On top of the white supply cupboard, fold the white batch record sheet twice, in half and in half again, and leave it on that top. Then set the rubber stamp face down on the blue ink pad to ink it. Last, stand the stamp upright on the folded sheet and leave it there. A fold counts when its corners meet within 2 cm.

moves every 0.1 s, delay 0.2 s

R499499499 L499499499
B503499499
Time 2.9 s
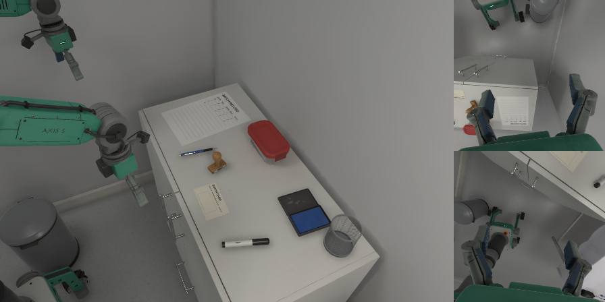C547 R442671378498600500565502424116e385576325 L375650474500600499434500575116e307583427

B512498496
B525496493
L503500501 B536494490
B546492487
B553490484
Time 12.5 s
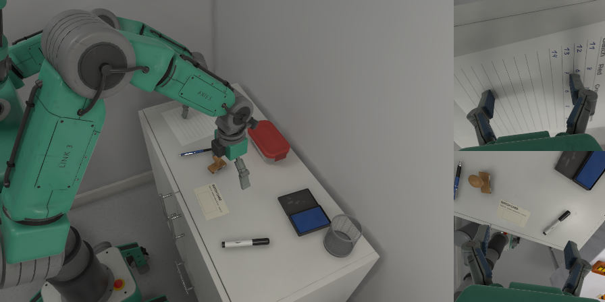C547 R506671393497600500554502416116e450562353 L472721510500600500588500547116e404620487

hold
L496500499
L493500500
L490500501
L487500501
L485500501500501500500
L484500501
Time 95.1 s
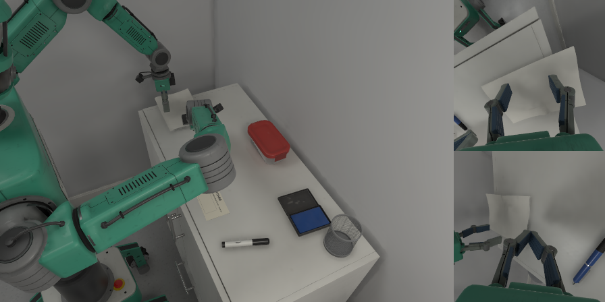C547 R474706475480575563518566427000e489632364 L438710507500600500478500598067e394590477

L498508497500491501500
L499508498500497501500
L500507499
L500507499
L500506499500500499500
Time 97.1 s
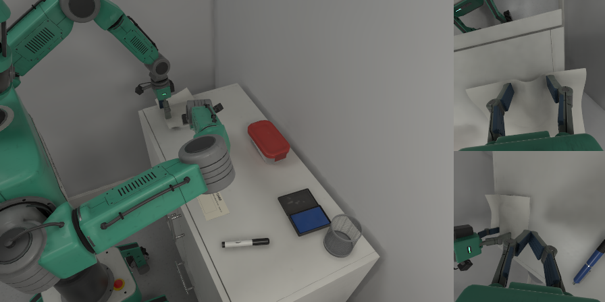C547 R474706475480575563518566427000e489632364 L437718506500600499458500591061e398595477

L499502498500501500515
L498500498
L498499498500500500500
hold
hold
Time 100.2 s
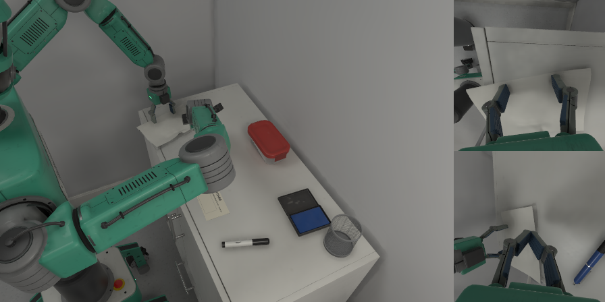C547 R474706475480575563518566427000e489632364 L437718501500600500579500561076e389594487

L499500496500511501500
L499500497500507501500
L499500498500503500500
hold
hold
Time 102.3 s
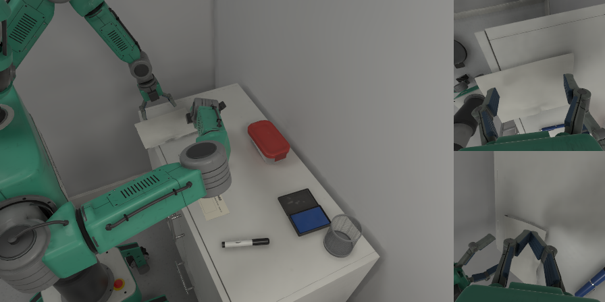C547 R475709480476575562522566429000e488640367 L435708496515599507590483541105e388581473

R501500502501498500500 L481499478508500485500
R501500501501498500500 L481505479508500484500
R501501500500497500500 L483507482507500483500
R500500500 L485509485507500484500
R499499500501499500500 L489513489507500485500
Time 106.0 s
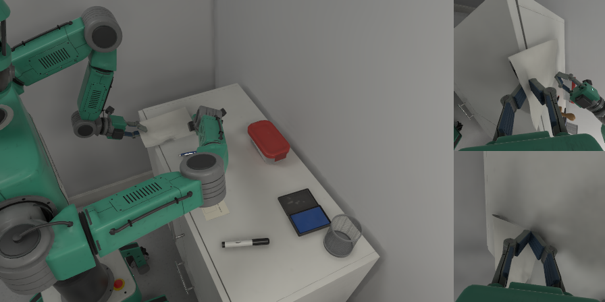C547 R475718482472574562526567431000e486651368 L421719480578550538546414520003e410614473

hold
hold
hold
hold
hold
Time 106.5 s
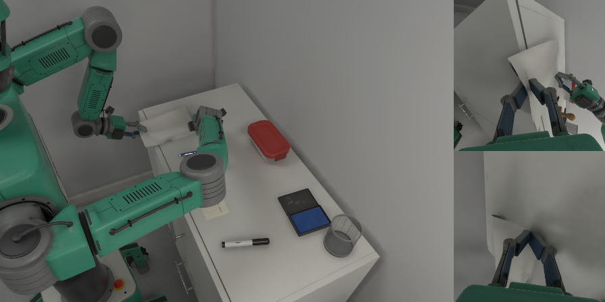C547 R475718482472574562526567431000e486651368 L421719480578550538546414520002e410615473

hold
hold
hold
hold
hold
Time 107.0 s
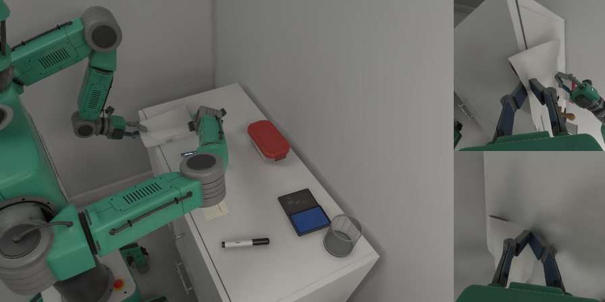C547 R475718482472574562526567431000e486651368 L421719480578550538546414520003e410614473

hold
hold
hold
hold
hold
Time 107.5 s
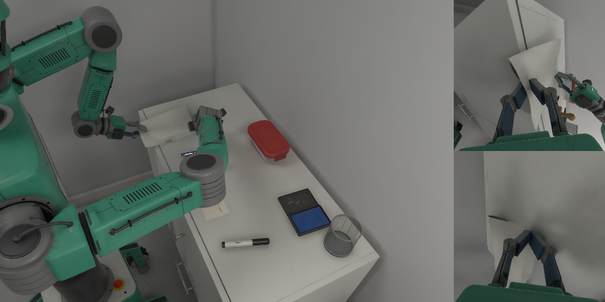C547 R475718482472574562526567431000e486651368 L421719480578550538546414520004e410614473

hold
hold
hold
hold
hold
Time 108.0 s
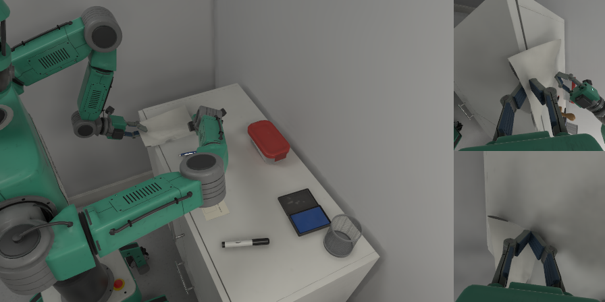C547 R475718482472574562526567431000e486651368 L421719480578550538546414520004e410614473

hold
hold
hold
hold
hold
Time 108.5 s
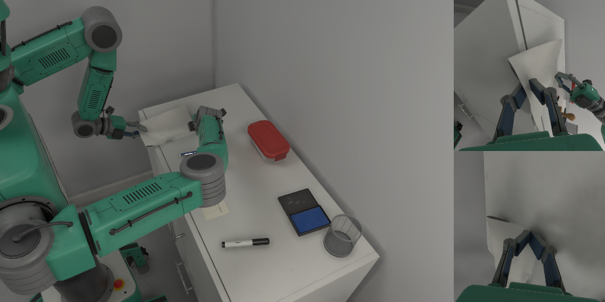C547 R475718482472574562526567431000e486651368 L421719480578550538546414520004e410614473

hold
L501494500498500505500
L502489501495500510500
L503486501494500513500
L504487502494500513500
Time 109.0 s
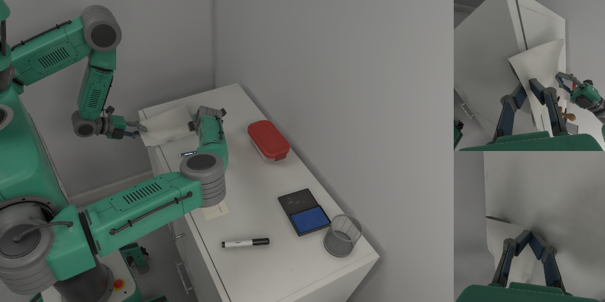C547 R475718482472574562526567431000e486651368 L421718481576553537548415521003e409612472

L505487501494500513500
L506487501494500513500
L506487502493500514500
L506488503493500515500
L507488503493500516500
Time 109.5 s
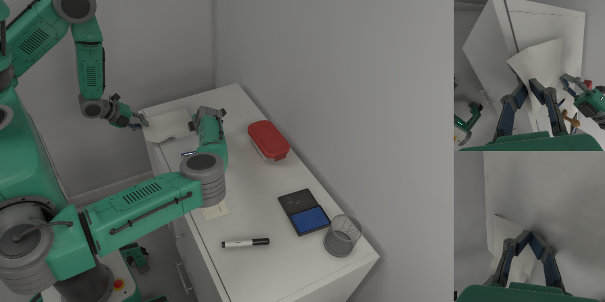C547 R475718482472574562526567431000e486651368 L423712482561573530567432530003e399588465

L507488503492500516500
L507489503492500516500
L507490504492500516500
L508491504492500516500
L509492504492501517500
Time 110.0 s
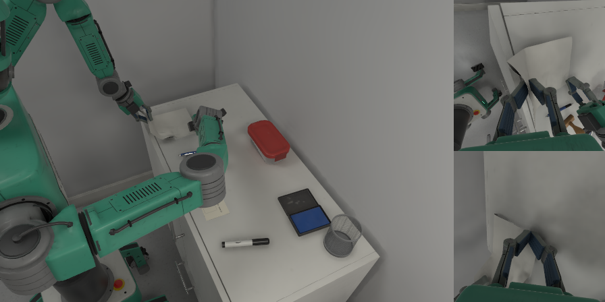C547 R475718482472574562526567431000e486651368 L427706484537591518583459538002e389575461

L510492504492501517500
L510492504492500517500
L510493503492500516500e513515505
L509494503493500516500
L510494504493500515500
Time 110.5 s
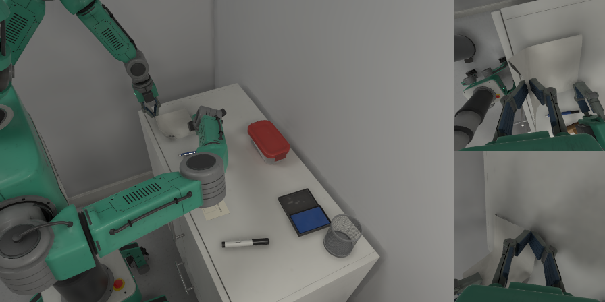C547 R475718482472574562526567431000e486651368 L433702486506600503591493541003e388575465

L511495505493500515500
L510497504493500514500
L510498504494500513500
L510498504494500513500
L509498503494500514500
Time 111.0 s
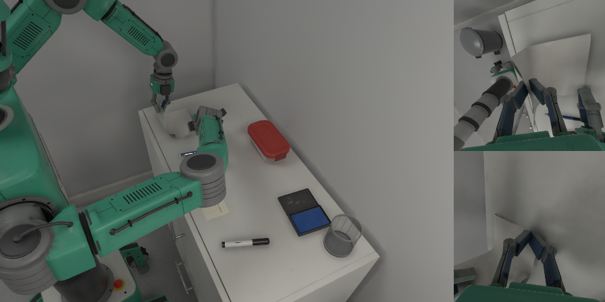C547 R475718482472574562526567431000e486651368 L439699489478597489588524540004e396586468

L509499503494500513500
L509500503495500511500
L508501503495500510500
L508502503495500510500
L508503503495500510500
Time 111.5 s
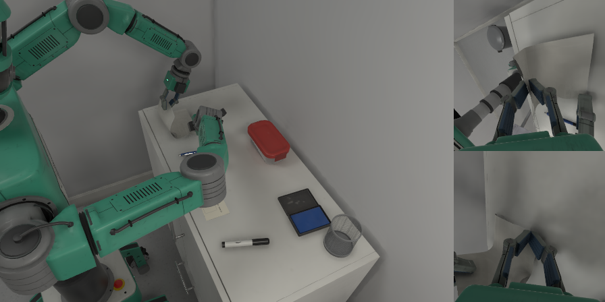C547 R475718482472574562526567431000e486651368 L444699492456587479579549536003e405602472

L507503503496500509500
L503502502498500506500
hold
L499499499
hold
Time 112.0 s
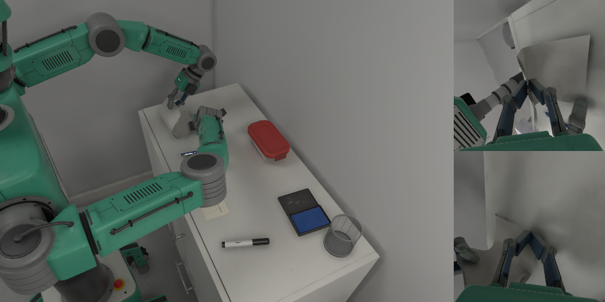C547 R475718482472574562526567431000e486651368 L448700494442577472570564531003e411620475

hold
hold
hold
hold
hold
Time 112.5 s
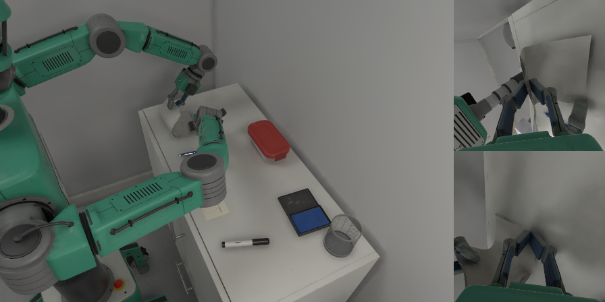C547 R475718482472574562526567431000e486651368 L448700494442576472570564532003e411621475

hold
hold
hold
hold
hold
hold
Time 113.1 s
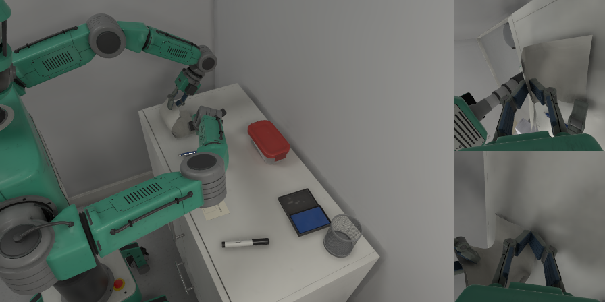C547 R475718482472574562526567431000e486651368 L448700494442577472570564532004e411620475

hold
hold
hold
hold
hold
hold
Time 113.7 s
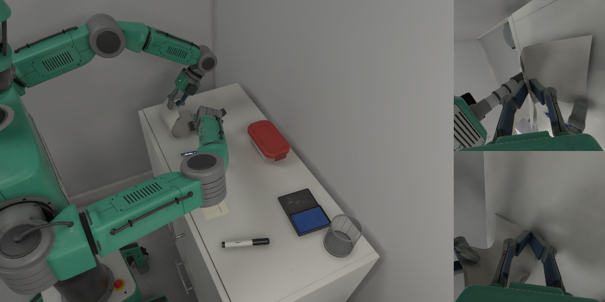C547 R475718482472574562526567431000e486651368 L448700494442577472570564532004e411620475

hold
hold
hold
hold
hold
hold
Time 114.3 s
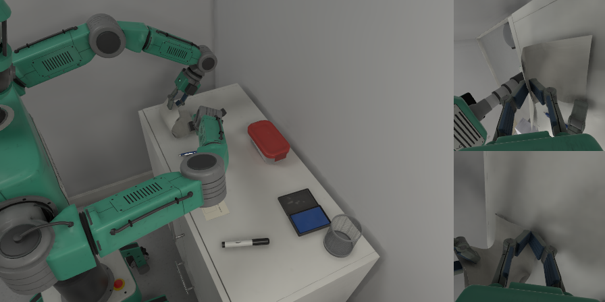C547 R475718482472574562526567431000e486651368 L448700494442577472570564532004e411620475

hold
hold
hold
hold
hold
hold
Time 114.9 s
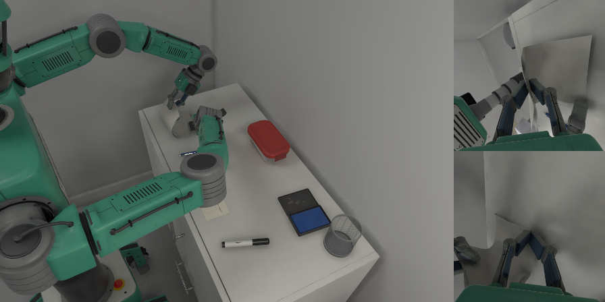C547 R475718482472574562526567431000e486651368 L448700494442577472570564532004e411620475

hold
hold
hold
hold
hold
hold
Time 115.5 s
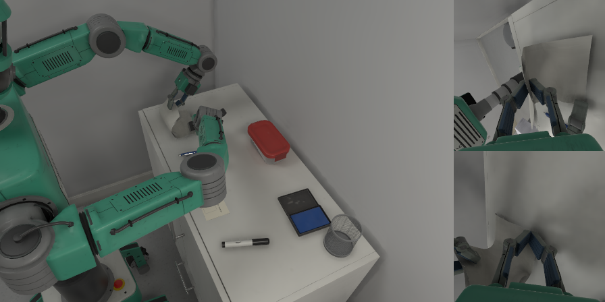C547 R475718482472574562526567431000e486651368 L448700494442577472570564532004e411620475

hold
hold
hold
hold
hold
hold
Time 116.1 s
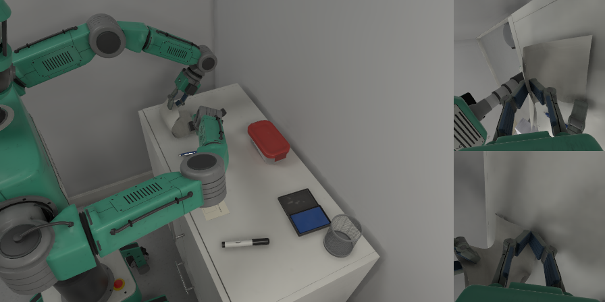C547 R475718482472574562526567431000e486651368 L448700494442577472570564532003e411620475

hold
hold
hold
hold
hold
hold
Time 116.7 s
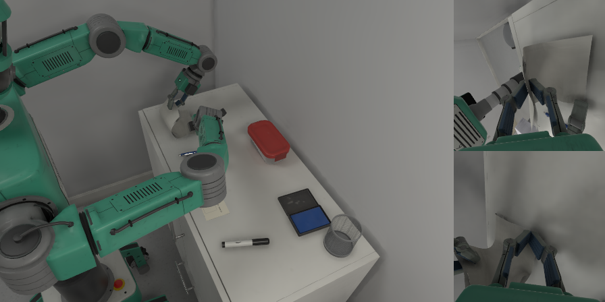C547 R475718482472574562526567431000e486651368 L448700494442577472570564532003e411620475

hold
hold
hold
hold
hold
hold
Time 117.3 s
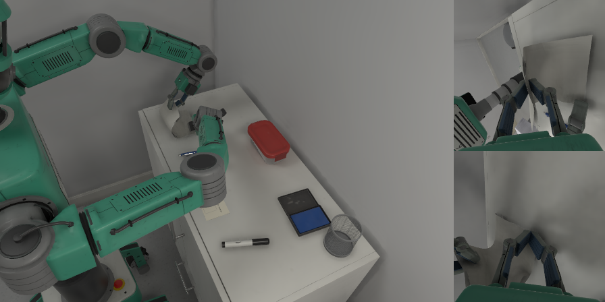C547 R475718482472574562526567431000e486651368 L448700494442577472570564532002e411620475

hold
hold
hold
hold
hold
hold
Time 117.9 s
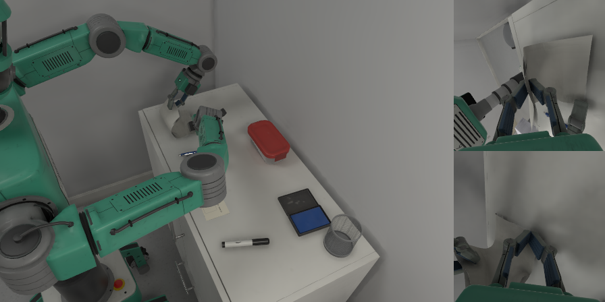C547 R475718482472574562526567431000e486651368 L448700494442577472570564532003e411620475

hold
hold
hold
hold
hold
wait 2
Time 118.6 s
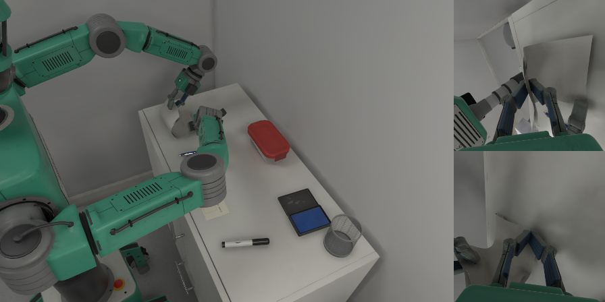C547 R475718482472574562526567431000e486651368 L448700494442577472570564532003e411620475

hold
hold
hold
hold
hold
hold
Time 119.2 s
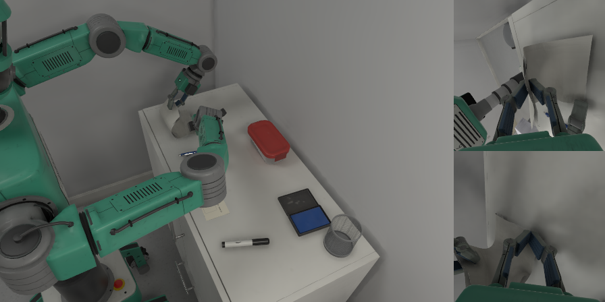C547 R475718482472574562526567431000e486651368 L448700494442577472570564532003e411620475

hold
hold
hold
hold
hold
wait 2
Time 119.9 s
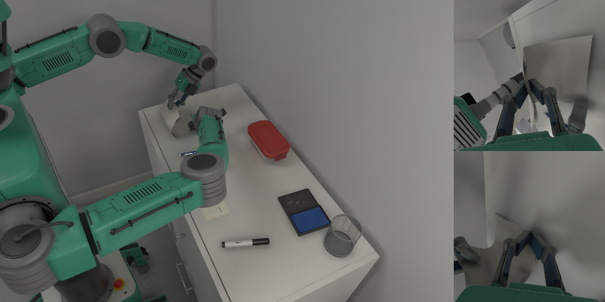C547 R475718482472574562526567431000e486651368 L448700494442577472570564532003e411620475

hold
L503501501499500502500
L507504503498500503518
L510509504
L512511505501500499538
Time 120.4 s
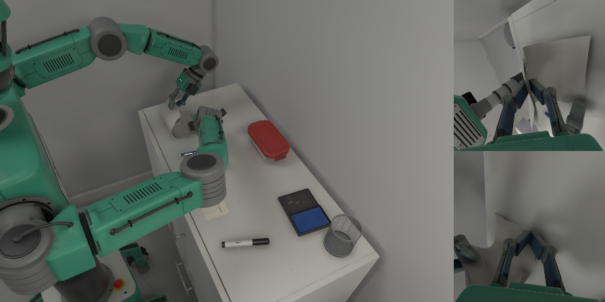C547 R475718482472574562526568431000e486651368 L450701494441575471569566531002e411623475

L512512505502500496500
L512512505503500494500
L509508504504500493500
L505504502504500492500
L504502502505500490500
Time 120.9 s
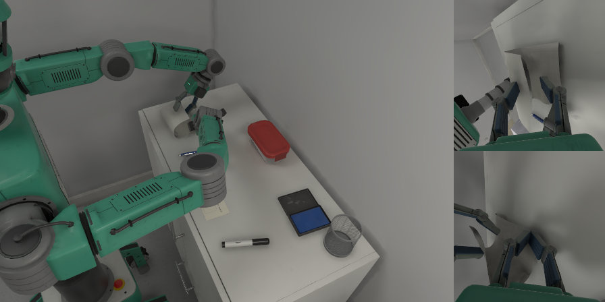C547 R475718482472574562526567431000e486651368 L457708498445579474572561533041e413641475

L505503502506500488500
L505503502506500486500
L504504502507500485500
L504504502507500485500
L504504501507500485500
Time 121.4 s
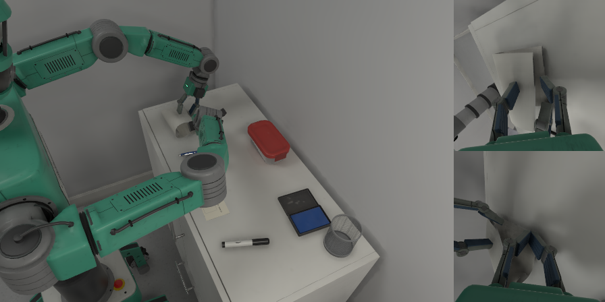C547 R475718482472574562526567431000e486651368 L460710499463591482583541538041e411625475

L503504501507500485500
L502505501507500486500
L502506501506500486500
L501506500506500487500
L500505499505500490500
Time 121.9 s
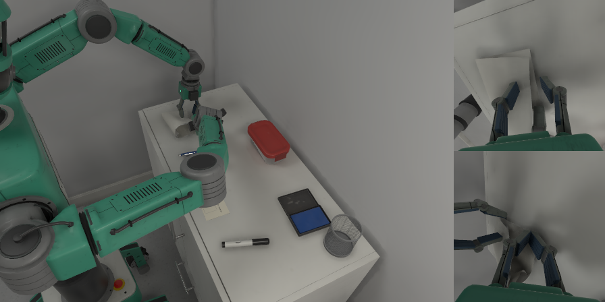C547 R475718482472574562526567431000e486651368 L462714500489599495590512541041e407608474

L500505499503500493500
L500506499502500496500
L499506499
hold
hold
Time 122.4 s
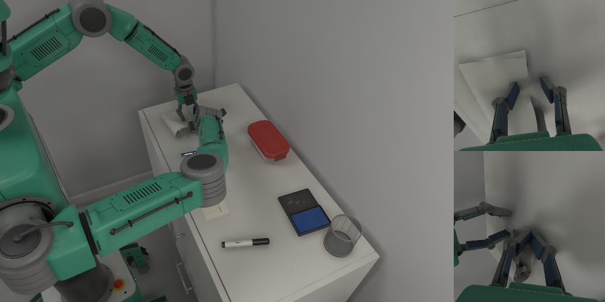C547 R475718482472574562526567431000e486651368 L462718500503600502591496542041e405603473

L500502500
hold
hold
L500500500
L500498500
L500498502500498500500
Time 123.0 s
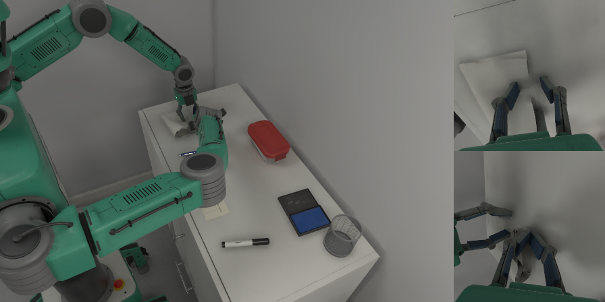C547 R475718482472574562526568431000e486651368 L462718500503600502591497542041e405604473

L500498504500496500500
L500499505500495500500
L499499505500494500500
L499499504500495500500
L499498504500496500500
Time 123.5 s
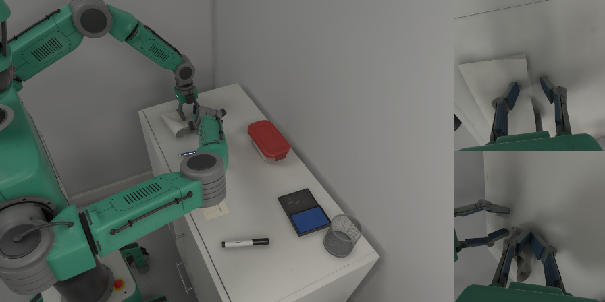C547 R475718482472574562526567431000e486651368 L462717502503600502588497547041e405604473

hold
L500499500501499500500
hold
hold
hold
